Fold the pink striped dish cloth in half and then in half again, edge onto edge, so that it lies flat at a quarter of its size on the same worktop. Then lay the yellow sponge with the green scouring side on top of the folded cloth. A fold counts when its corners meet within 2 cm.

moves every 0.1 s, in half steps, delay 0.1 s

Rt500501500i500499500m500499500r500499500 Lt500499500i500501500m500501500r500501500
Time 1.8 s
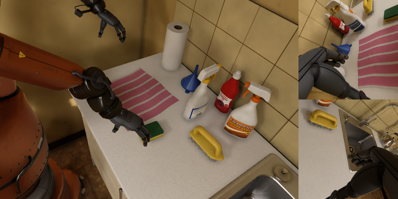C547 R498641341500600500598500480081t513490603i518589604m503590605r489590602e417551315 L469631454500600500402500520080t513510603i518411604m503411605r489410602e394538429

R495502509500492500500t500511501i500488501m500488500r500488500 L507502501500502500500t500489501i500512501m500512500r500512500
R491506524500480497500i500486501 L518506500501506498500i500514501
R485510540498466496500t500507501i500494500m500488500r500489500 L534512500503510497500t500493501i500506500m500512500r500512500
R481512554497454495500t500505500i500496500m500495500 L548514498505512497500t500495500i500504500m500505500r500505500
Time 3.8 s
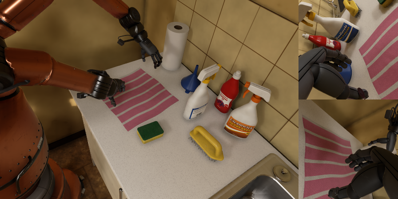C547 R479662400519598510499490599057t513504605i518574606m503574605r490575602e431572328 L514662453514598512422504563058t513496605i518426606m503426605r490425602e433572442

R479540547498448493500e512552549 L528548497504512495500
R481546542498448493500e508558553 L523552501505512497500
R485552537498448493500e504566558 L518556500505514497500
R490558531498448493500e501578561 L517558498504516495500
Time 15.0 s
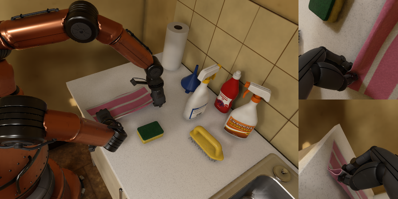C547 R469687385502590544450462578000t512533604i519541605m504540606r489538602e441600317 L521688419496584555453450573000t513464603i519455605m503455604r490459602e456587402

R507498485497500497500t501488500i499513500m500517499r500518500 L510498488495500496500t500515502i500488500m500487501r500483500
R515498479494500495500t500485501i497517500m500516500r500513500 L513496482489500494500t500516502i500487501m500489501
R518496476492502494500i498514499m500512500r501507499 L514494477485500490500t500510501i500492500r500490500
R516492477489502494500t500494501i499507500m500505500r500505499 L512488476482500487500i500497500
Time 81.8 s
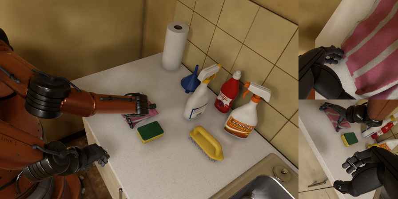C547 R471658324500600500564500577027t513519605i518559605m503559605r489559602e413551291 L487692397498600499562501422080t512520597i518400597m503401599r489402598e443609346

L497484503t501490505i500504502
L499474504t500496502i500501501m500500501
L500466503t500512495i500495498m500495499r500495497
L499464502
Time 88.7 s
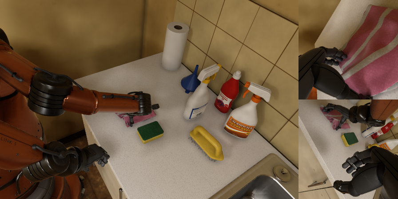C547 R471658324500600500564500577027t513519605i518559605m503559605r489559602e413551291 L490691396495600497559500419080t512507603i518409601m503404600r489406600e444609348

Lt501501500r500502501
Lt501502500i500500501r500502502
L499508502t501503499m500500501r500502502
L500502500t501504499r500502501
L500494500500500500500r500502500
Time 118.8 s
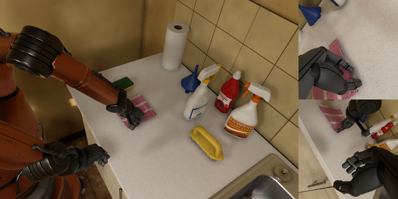C547 R471658324500600500564500577027t513519605i518559605m503559605r489559602e413551291 L500690385488599490426484434008t513476605i513447606m505463562r492466556e443579357

L494506501503526497500
L494506501505524491500
L496506499509518486500
L497506500510512485500
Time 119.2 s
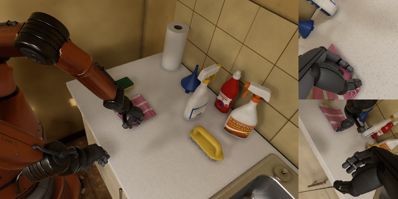C547 R471658324500600500564500577027t513519605i518559605m503559605r489559602e413551291 L499690385490599494416488448009t513476605i513446605m505463562r492466556e444577360

L496506499508506484500i499496501
L496506499507502485500
L497506500505500491500
L500506500503500497500
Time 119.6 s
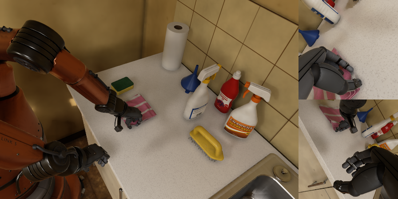C547 R471658324500600500564500577027t513519605i518559605m503559605r489559602e413551291 L499690385501600501412501452009t513476605i512444605m505463562r492466556e441580354

Li500499500
Li500502500
L499504502
L500496500
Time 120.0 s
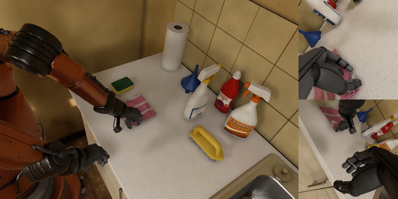C547 R471658324500600500564500577027t513519605i518559605m503559605r489559602e413551291 L499690385503600501412503452010t513476605i512444606m505463562r492466556e441580353

L501486498
L503468497
L504458495500498500500t500505500i500496500
L501468498500486500500t500517500i500484500
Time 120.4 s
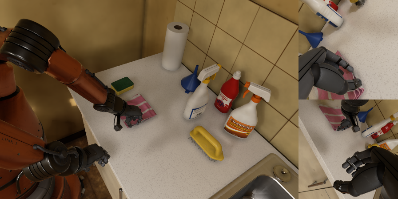C547 R471658324500600500564500577027t513519605i518559605m503559605r489559602e413551291 L499685385502600502413503452011t513477605i512444606m505463562r492466556e439576353

L500484500502474501500t500528500i500473500
L499490502502460501500t500527499i500474498
L497486503502448501500t500520498i501482497
L496484505502442501500
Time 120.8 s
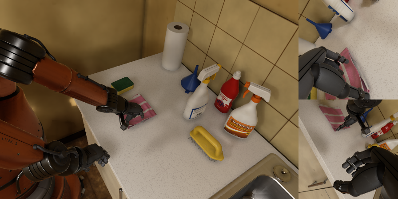C547 R471658324500600500564500577027t513519605i518559605m503559605r489559602e413551291 L499682385501600502426502432052t513504605i512416606m505463562r492466556e434579345

L494486508502442501500
L494490511500442503500
L494492513500444503500
L493494515502444504500
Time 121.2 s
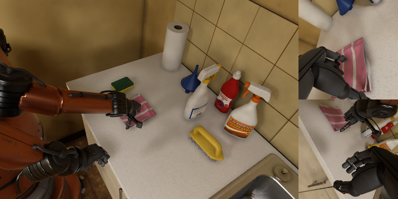C547 R471658324500600500564500577027t513519605i518559605m503559605r489559602e413551291 L498679387498600503467502406059t513511603i513414605m505463562r492466556e428596333

L492496516503442503500
L490498515502442501500
L490500515500442503500
L490500515500444503500
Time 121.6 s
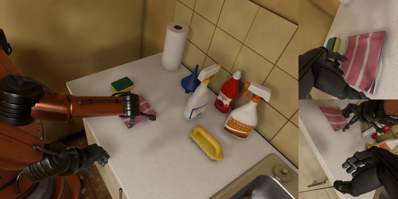C547 R471658324500600500564500577027t513519605i518559605m503559605r489559602e413551291 L496679390496600502510503401059t513511603i513414605m505463562r492466556e434604336

L492502516500444503500
L492504516500442503500
L491506514500444503500
L493504512500454503500
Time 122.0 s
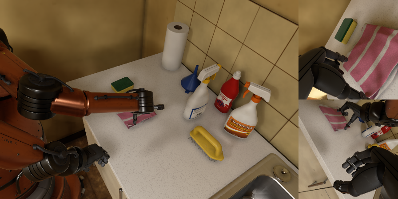C547 R471658324500600500564500577027t513519605i518559605m503559605r489559602e413551291 L494680393493600501551504414059t513511603i513414605m505463562r492466556e442607345

L494500511500466503500
L496500505500482500500
L499500502
hold
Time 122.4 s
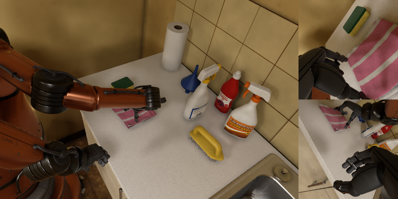C547 R471658324500600500564500577027t513519605i518559605m503559605r489559602e413551291 L493680395492600500564505423059t513511603i513414605m505463562r492466556e445608349

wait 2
Lt500501500i500496499m500500501
Lt500506498i501490496m499497511r500500504
Lt498513493i503482491m498477530r499494523
Lt499517489i504479486m498445532r497460540
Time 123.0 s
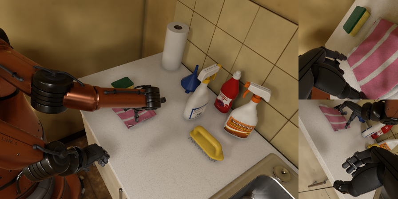C547 R471658324500600500564500577027t513519605i518559605m503559605r489559602e413551291 L493680395492600500564505423066t513514602i514408603m505462569r492466559e445608349

Lt500515488i503487490m499433516r499436531
Li502493493m500451501r499435510
Lm500477494
Lm500490495
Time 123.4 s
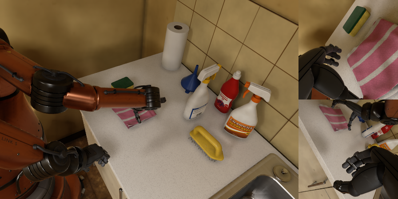C547 R471658324500600500564500577027t513519605i518559605m503559605r489559602e413551291 L494680395492600500564504423080t512530590i517391591m503396594r490402595e445608349

Lm500494497r500491494
L500506500t500494506i500512509m500509508r500509507
L500520503t500489509m500511509r500510508
L500524503t500489508i500512509m500512509r500511508
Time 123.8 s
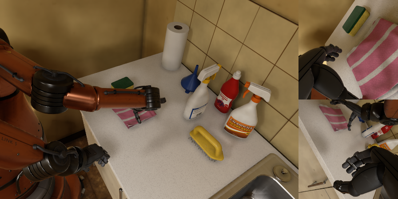C547 R471658324500600500564500577027t513519605i518559605m503559605r489559602e413551291 L494681395492600500564505423080t512528592i517396595m503395596r490397594e445608349

L500514500t500492505i500508505m500508505
Lt500495503r500505503
Lt500496503i500505503m500505503
Lt500495503
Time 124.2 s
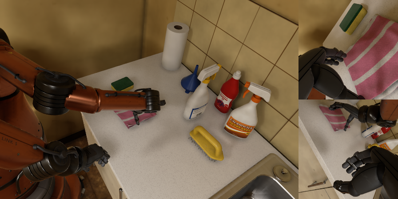C547 R471658324500600500564500577027t513519605i518559605m503559605r489559602e413551291 L494684395492600500564505423080t512518600i517406601m503405603r490406600e446610350

Lt500499500i500503501m500502501
Lt500497501i500501500
L497504500503500503500
L494516498508500506500
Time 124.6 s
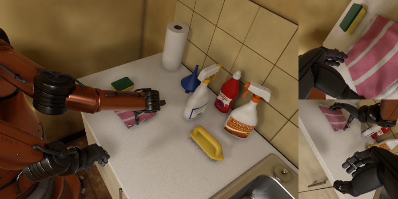C547 R471658324500600500564500577027t513519605i518559605m503559605r489559602e413551291 L494684395492600500564505423080t512514601i517409603m503408604r490408601e446610350

L494522498509500508500
L497520500
L496516505
L495512506498500499500
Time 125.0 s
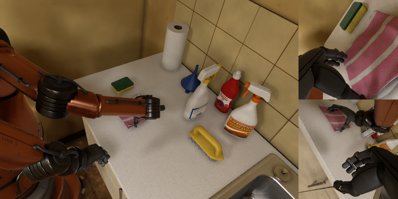C547 R471658324500600500564500577027t513519605i518559605m503559605r489559602e413551291 L493688395488599505563511423080t512513602i517409603m503408604r490408601e446615351

L495512506497500497500e494508495
L496510505497500497500
L497508503495500496500
L496508502492500494500
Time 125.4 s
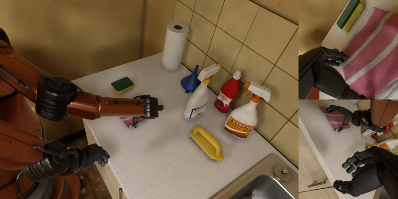C547 R471658324500600500564500577027t513519605i518559605m503559605r489559602e413551291 L492690396490599503563508423080t512514602i517409603m503408604r490408601e446616350

L497508500494500495500
hold
hold
L500506500t501498500
L500508500500502500500t501503498i500493496m500494496r500493496
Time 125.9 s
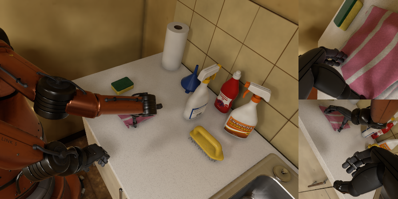C547 R471658324500600500564500577027t513519605i518559605m503559605r489559602e413551291 L492691396493600499564504423080t512514602i517409603m503408604r490408601e445615349

L500512500t499508495i500491495m500490494r500492495
L500512500500502500500t499509495m500490494r500493495
L498510499499502502500t499508495m500492495
Lt502504496m500497498
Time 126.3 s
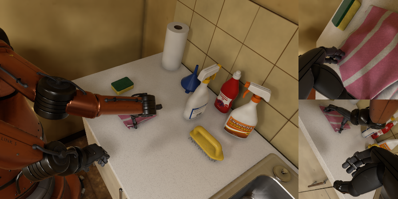C547 R471658324500600500564500577027t513519605i518559605m503559605r489559602e413551291 L492692396494600499563503422080t511522597i517400598m503398598r490400596e445615350

Lm501500500r500499500
Lt502497502i500504502m500501501r500505504
Lt501491505i500507503m500503501
L500502500t500487507i500509504m500505502
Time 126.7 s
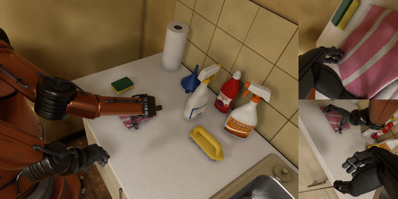C547 R471658324500600500564500577027t513519605i518559605m503559605r489559602e413551291 L492693396493600499562504422080t513524595i518400598m503396597r490401597e446615350

hold
Lt500490504i500507503
hold
Lm500502501r500501501
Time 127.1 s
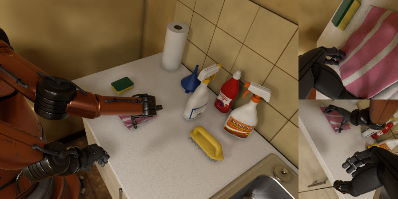C547 R471658324500600500564500577027t513519605i518559605m503559605r489559602e413551291 L492692396493600499562503422080t512517599i517404600m503401598r490404599e446615350

Lt501496502i500504502m500501501r500502501
Lt501498502
L497504500500500500500t501499500i500502501r500502501
L498498499t500499500r500502501
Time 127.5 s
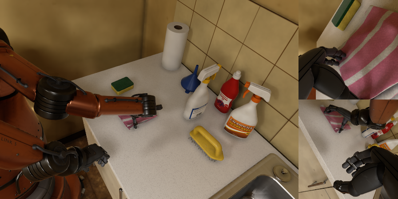C547 R471658324500600500564500577027t513519605i518559605m503559605r489559602e413551291 L492692396493600499562503422080t512517599i517405600m503401599r490406600e446615350

L500488500i500502501
L500472500t500501500
L498460499i500500501
L498456499t498504498i500494496m500498499r500495496
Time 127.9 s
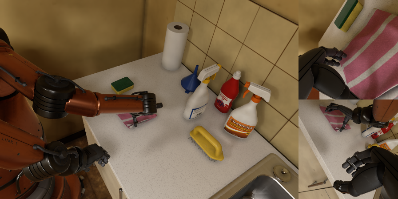C547 R471658324500600500564500577027t513519605i518559605m503559605r489559602e413551291 L492687396493600499562503422080t513518599i517406601m503401599r490408601e445611348

L497462500t498504498
L499478502r500494496
Lt502501499m500499500r500495497
L500500500i500499500
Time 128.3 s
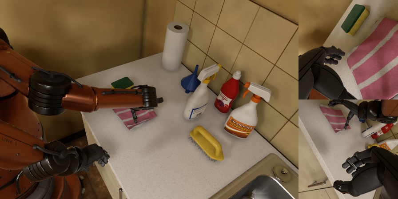C547 R471658324500600500564500577027t513519605i518559605m503559605r489559602e413551291 L492682396493600499562503422080t511521597i517401597m503400598r490401597e444608348

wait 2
Lt500499501i500502502m500501501
Lt502496503i500506504m500505503r500502502
Lt500491506i500507505m500507505r500505504
Lt499490505i500508504m500507504r500506504
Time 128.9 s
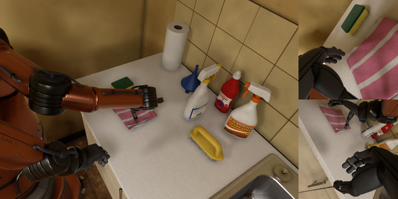C547 R471658324500600500564500577027t513519605i518559605m503559605r489559602e413551291 L492682396493600499562503422080t514519599i517403600m503402601r490400596e444608348

Lt500493504i500507504m500507504r500506504
Lt500497501i500504502r500506503
hold
hold
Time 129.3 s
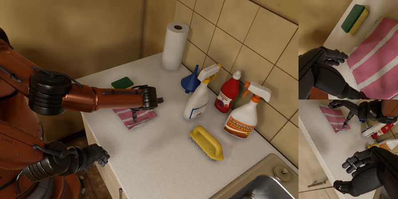C547 R471658324500600500564500577027t513519605i518559605m503559605r489559602e413551291 L492682396493600499562503422080t513511603i517410604m503409605r490407601e444608348

L505500491500502500500t499489501i500512501m500510500r500511501
L509500479503506500500t499483501m500512500r500513501
L514500467504508498500t500485501i500513500m500511500r500512500
L518500460504510498500t500488500i500512500m500512500r500511500
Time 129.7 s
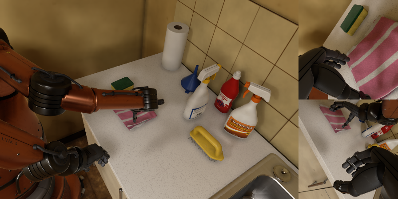C547 R471658324500600500564500577027t513519605i518559605m503559605r489559602e413551291 L493682393493600500560504420065t512498604i517422605m504420605r490420602e443609346

L515500466503508500500t500488500i500513500m500512500r500511500
L514500477501506498500t500490500i500512500m500512500r500512500
L507500488t500496500i500505500m500505500r500510500
Lt500498500i500503500m500505500r500505500
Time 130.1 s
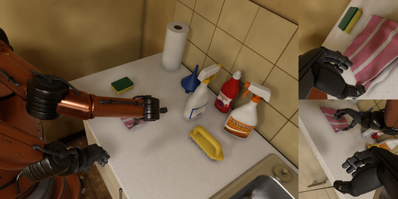C547 R471658324500600500564500577027t513519605i518559605m503559605r489559602e413551291 L496682387494600502556505417040t513487604i517435605m504432605r490431602e443610346

Lt500501500m500501500r500503500
Lt500495499i500504499m500502499
Lt500498500i501500500m500502500
L498500506502502501500t500503501i501496501m500498501r500496500
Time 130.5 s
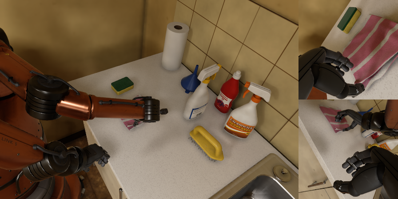C547 R471658324500600500564500577027t513519605i518559605m503559605r489559602e413551291 L497682386494600502556505417035t513485604i517438605m504436605r490437602e443610346

L494504508502506501500t500512501i500488501m500490501r500489500
L490506509503508503500t500515500i500485500m500486500r500486500
L488508508503510503500t500512499i500488499m500488499r500488500
L489506507502508501500
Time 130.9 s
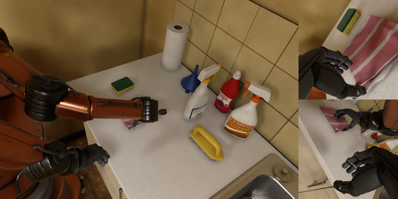C547 R471658324500600500564500577027t513519605i518559605m503559605r489559602e413551291 L495683388493600504552507415056t513495605i518426606m504426606r490426603e441611344

L492504506502506501500i500497500
Lt500502500
L499500502500502500500
L500498500
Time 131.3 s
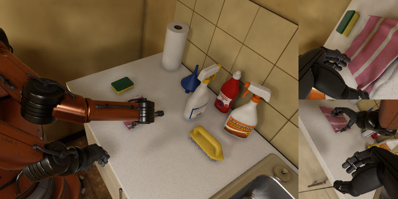C547 R471658324500600500564500577027t513519605i518559605m503559605r489559602e413551291 L494684389492600505549508413066t512500604i518421605m504421605r490421602e440611343

hold
hold
hold
L497506500504500501500
L494514501507500504500
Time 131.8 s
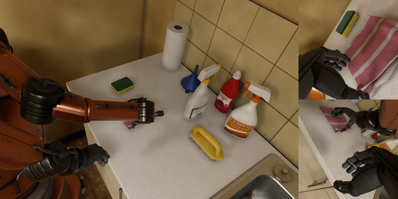C547 R471658324500600500564500577027t513519605i518559605m503559605r489559602e413551291 L494684389493600505548508413066t512500604i518421605m504421605r490421602e440612343

L496514502507500504500e500528500
L497512503
L496510505
L496508507
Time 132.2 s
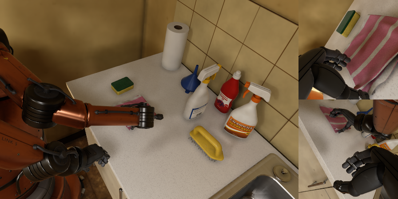C547 R471658324500600500564500577027t513519605i518559605m503559605r489559602e413551291 L493687390491599510548513413066t512500604i518421605m504421605r490421602e440616342

L496508507
L495510506
L495510506498500499500
L498508506494500498500
